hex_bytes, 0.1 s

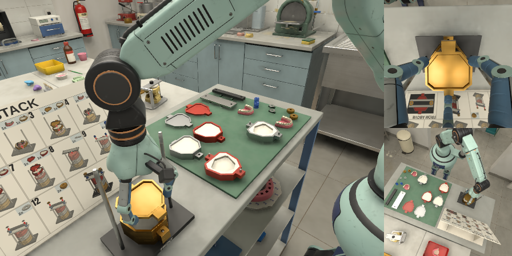R -117 370 331, 0 100 0, -96 0 -29, 92, tips 0 -46 146, 42 24 146, -59 34 147. Base. Camera 476, -3 53 84, 100 5 0

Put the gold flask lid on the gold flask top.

7FD7FA85C80080080073F800800800800800800800800800800800800
